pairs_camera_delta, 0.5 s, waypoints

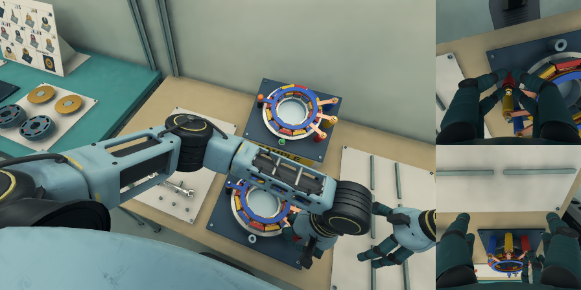R 380 219 506, -24 45 86, -38 77 -51, 112, tips 19 -66 132, 19 66 131, -19 66 131, -19 -66 131. L 206 239 517, -5 61 79, -82 -48 32, 3, tips 19 11 130, 19 -9 129, -19 -12 130, -19 13 131. Base. Camera 1531, 0 -55 -83

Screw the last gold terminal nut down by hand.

R: position x=-1 y=+0 z=+0 rotation rx=+0.2 ry=+0.4 rz=-0.2 thumb thumb_x=+0 thumb_y=+0 thumb_z=+0 index index_x=+0 index_y=+0 index_z=+0 middle middle_x=+0 middle_y=+0 middle_z=+0 ring ring_x=+0 ring_y=-1 ring_z=+0 | L: position x=-5 y=-6 z=+4 rotation rx=+0.0 ry=+14.5 rz=+22.0 grip=-1 thumb thumb_x=+0 thumb_y=+0 thumb_z=+0 index index_x=+0 index_y=-1 index_z=+0 middle middle_x=+0 middle_y=+5 middle_z=-2 ring ring_x=+0 ring_y=-6 ring_z=-2 | base forward=+0 left=+0 turn_left=+0.0
